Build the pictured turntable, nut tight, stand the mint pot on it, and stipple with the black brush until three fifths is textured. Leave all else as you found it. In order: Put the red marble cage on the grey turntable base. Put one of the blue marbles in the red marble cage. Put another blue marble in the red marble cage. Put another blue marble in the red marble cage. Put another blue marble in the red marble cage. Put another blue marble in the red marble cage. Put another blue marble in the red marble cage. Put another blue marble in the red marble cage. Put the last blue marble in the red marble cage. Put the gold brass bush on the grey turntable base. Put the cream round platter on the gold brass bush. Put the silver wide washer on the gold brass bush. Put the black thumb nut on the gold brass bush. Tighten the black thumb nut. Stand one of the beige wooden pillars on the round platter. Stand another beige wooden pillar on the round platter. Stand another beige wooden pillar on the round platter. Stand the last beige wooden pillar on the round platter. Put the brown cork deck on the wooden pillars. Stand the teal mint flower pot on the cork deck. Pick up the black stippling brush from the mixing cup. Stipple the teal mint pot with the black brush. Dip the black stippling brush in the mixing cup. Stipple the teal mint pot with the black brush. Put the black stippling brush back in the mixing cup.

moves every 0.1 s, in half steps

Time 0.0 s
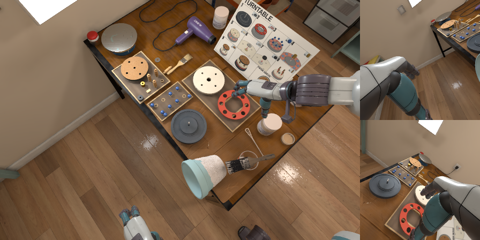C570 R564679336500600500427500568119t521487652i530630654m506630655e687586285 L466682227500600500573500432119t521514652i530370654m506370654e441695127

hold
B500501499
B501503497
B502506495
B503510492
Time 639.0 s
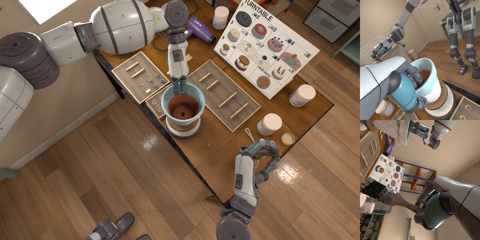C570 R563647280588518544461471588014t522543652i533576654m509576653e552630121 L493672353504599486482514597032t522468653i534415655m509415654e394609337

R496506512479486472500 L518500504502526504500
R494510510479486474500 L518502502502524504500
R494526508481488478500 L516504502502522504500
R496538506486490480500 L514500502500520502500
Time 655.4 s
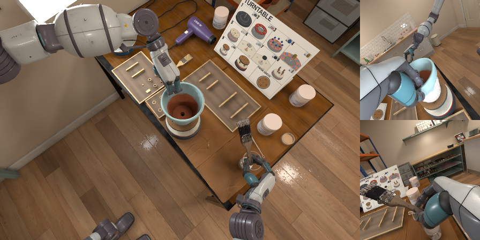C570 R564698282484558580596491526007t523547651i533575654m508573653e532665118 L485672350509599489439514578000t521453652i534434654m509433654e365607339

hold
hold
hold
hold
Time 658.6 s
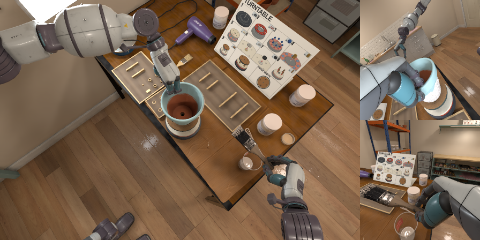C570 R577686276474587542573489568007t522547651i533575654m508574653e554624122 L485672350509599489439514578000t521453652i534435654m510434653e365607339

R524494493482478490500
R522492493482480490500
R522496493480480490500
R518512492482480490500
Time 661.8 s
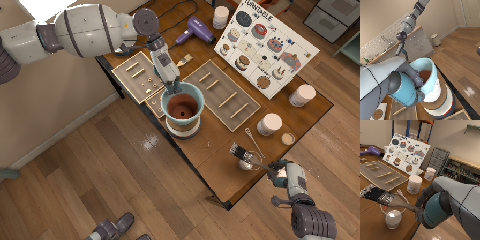C570 R584699272480595522554492584007t522547651i533575654m508574653e556621129 L485672350508599489439514578000t521453652i534434654m510434653e365607340

Rt500506498i500496499m500497499
Rt500499500i500501500m500501500
hold
Ri499501500m500501500
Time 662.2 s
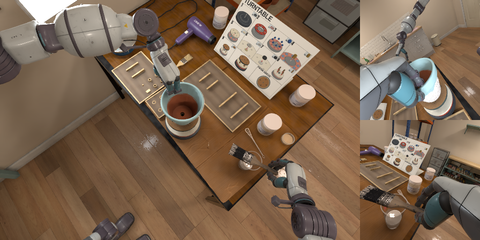C570 R584698272480595522554492584011t522545652i534576655m509575654e556621129 L485672350508599489439514578000t521453652i534434654m510434653e365607340

Rt500500499i500501500m500501500
Rt500498500i500503500m500503500
Rt500496500i500505500m500504500
Ri500503500
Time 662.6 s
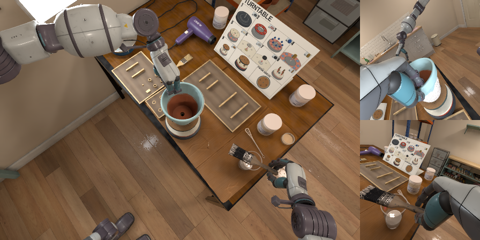C570 R584698272480595523554492584017t522542652i533580655m509579654e556621129 L485672350508599489439514578000t521453652i534434654m510434653e365607340

Rt500495501 Lt502474489
Rt500495501i500501500m500501500
Rt499491502i500504500m500505501
hold
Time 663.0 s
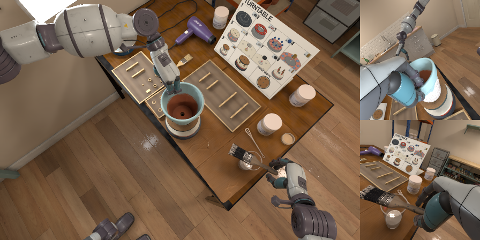C570 R584698272480595523554492584027t522535653i533583655m509582654e556621129 L485672350508599489439514578000t521453652i534434654m510434653e365607340

hold
hold
Rt500499500
hold
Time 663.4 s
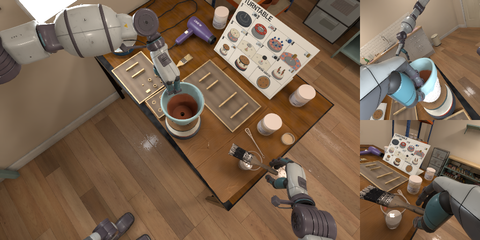C570 R584698272480595523554492584032t521532654i533585655m509584655e556621129 L485672350508599489439514578000t521453652i534434654m510434653e365607340

hold
hold
hold
R500500502498500498500
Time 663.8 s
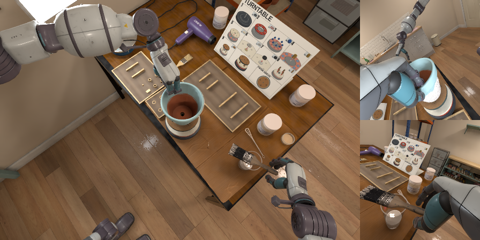C570 R584698272480595522554492584033t521532653i533585655m509584655e556621129 L485672350508599489439514578000t521453652i534434654m510434653e365607340

R500500502496500496500
R498498502494500494500
R496498502492500492500
R496498504490500490500
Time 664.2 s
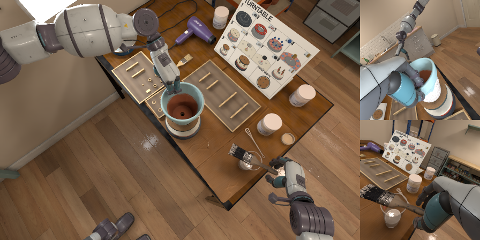C570 R584698272483597519554493584033t521532653i533585655m509584655e556620131 L485672350508599489439514578000t521453652i534434654m510434653e365607340

R496500504488500488500
R496498504486500488500
R496498504486500486500
R498498504486500486500e505486524
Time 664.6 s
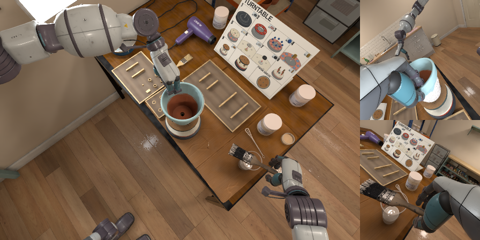C570 R584698272492599509554496584033t521532653i533585655m509584655e557619134 L485672350508599489439514578000t521453652i534434654m510434653e365607340

R498500504486500488500 Lt503474489
R498498504490500490500
R498498502492500492500
R498500500494500494500
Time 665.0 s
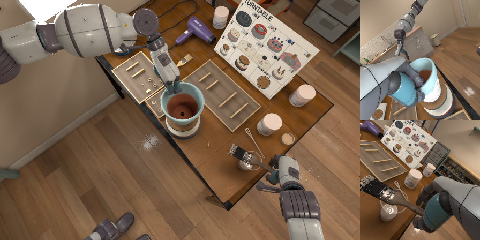C570 R584698272498600503554499584033t521532653i533585655m509584655e557617137 L485672350508599489439514578000t521453652i534434654m510434653e365607339

hold
hold
R500500500498500500500
hold
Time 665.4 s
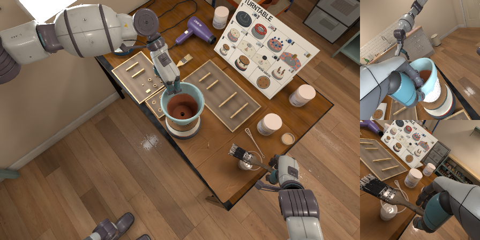C570 R584698272499600501554500584033t521532653i533585655m509584655e557617138 L485672350508599489439514578000t521453652i534434654m510434653e365607339

hold
hold
R498502500t500501500i500499500
Rt501507498i500497499m500497499
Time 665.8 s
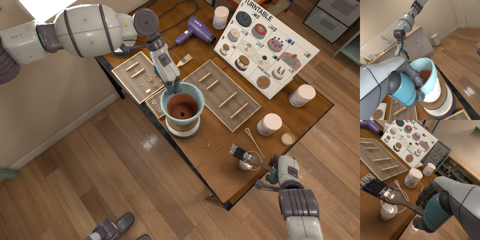C570 R584698272499600500554500584033t521532653i533585655m509584655e557617138 L485672350508599489439514578000t521453652i534434654m510434653e365607339

R498500502t500502500i500498500m500498500
Rt500505500i500495500m500495500
Rm500496500
Rt500503499i500498499m500498499
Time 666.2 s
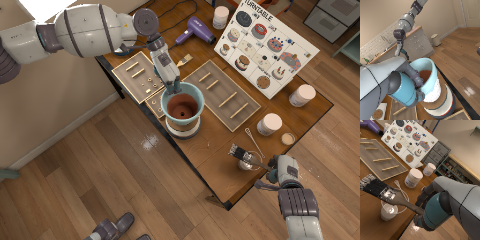C570 R583698273499600500554500584022t521537653i533579655m509580654e557617139 L485672350508599489439514578000t521453652i534434654m510434653e365607339

Rt501513496i499493498m500493497
Rt500502500i500497500m500498500
Rt500497501i501501501m500497501
Rt500504499i500499500m500499500
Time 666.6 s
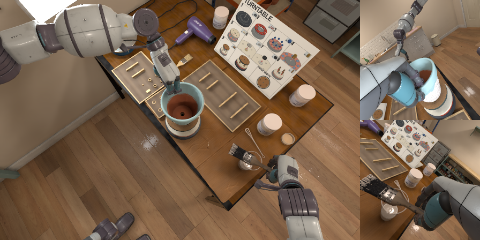C570 R583698273499600500554500584019t521538653i534578655m509577654e557617139 L485672350508599489439514578000t521453652i534434654m510434653e365607339

Rt502517494i499494497m500494497
Rt503525491i498489496m500491495
Rm499490495
Ri499489497m499488496
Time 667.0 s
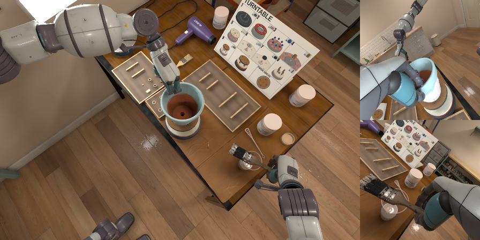C570 R583698273499600500554500584014t522543651i533577654m509577653e557617139 L485672350508599489439514578000t521453652i534434654m510434653e365607339

hold
hold
hold
R500494500
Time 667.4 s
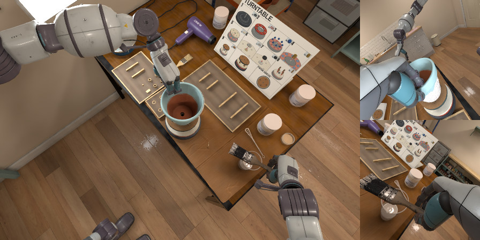C570 R583698273499600500554500584014t522542652i534577654m509576654e557617139 L485672350508599489439514578000t521453652i534434654m510434653e365607339

R500484500 L502502500
R500472500
R500464502 L502502498
R498456502502500500500 L502502498t504474489m497513493
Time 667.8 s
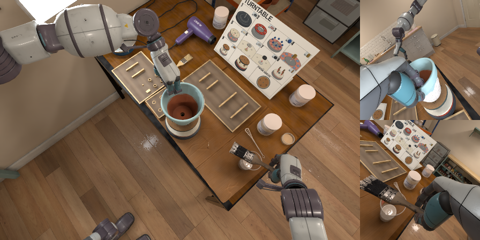C570 R583692273500600500554500584014t522542652i534577654m509576654e558615138 L485672350508599489439514578000t521453652i534434654m510434653e366607339

R492450502504502498500e504478488
R476454503510504494500 L504502500
R462462503518506488500 Lm499514492
R452474503524508485500
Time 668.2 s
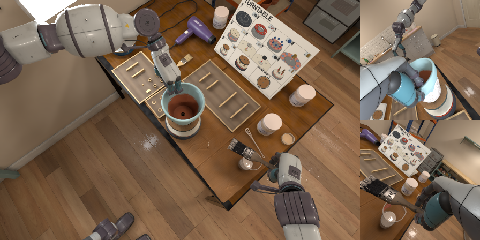C570 R579684273504600507556492583014t522542652i534577654m509576654e558613134 L486672350508599489439514578000t522453652i534435654m509433654e366607340

R450480505526508483500 L502504500
R450484507526508483500
R448486509526508483500 Lm497512493
R448488507526510483500e488540484
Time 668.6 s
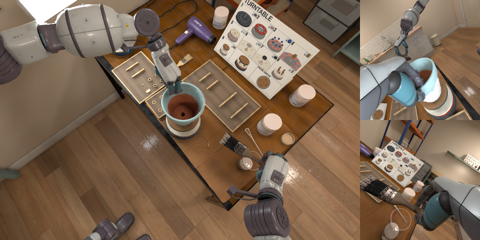C570 R569680276518595525558469575014t522542652i534577654m509576654e556620128 L486672350508599489439514578000t522453652i534435654m510434653e366607340

R448488507526510483500t501522492i498489496
R448488509526508483500 Lm498513493
R446492513526508483500
R445492521526508483500
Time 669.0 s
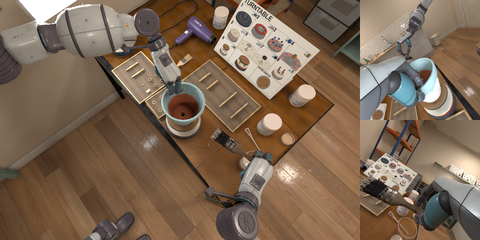C570 R560677278529588538558452566014t521542652i533576654m509576654e553629126 L486672350508599489439514578000t521453652i534435654m509434653e366607339

R445496527524508485500e485556528
R449498529520508488500
R455502529516506488500
R465500525512504490500
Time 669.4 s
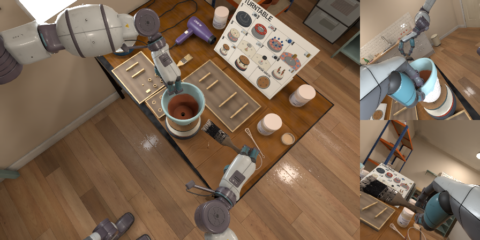C570 R550675283539578548556438555014t521542652i533576654m509576654e550640132 L486672350508599489439514578000t522453652i534435654m509434653e366607340

R470502521510504492500
R478500515508502496500e490518520
R486504508506502498500
R496500504
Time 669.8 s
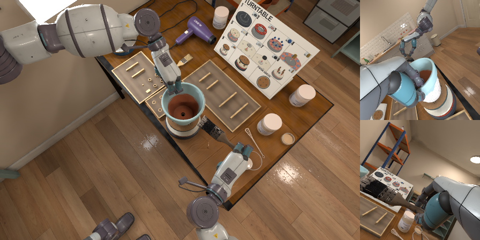C570 R545675287543574552555433550014t521542652i533576654m509576654e548644136 L486672350508599489439514578000t522453652i534435654m509433653e366607339

hold
hold
hold
R496500504504500502500 L500502500
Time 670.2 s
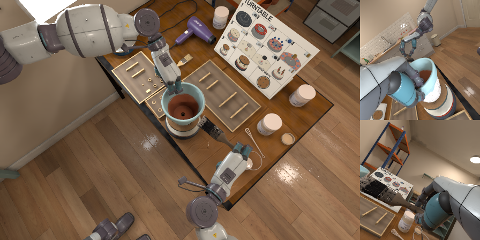C570 R545675287543574552555433550014t521542652i533576654m509576654e548645137 L486672350508599489439514578000t522453652i534435654m509433653e366607339

R490498508508502504500 L502500500
R486498512
R488498512
R488500512 L500500500
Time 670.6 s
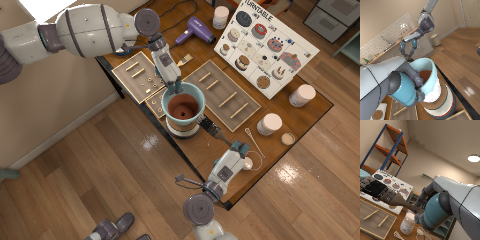C570 R543675289543573554556432547014t521542652i533576654m509576654e547647139 L486672350508599489439514578000t522453652i534435654m509433654e367607340

R486500510
R490500506502500500500
R494498502
R504500492e506490492
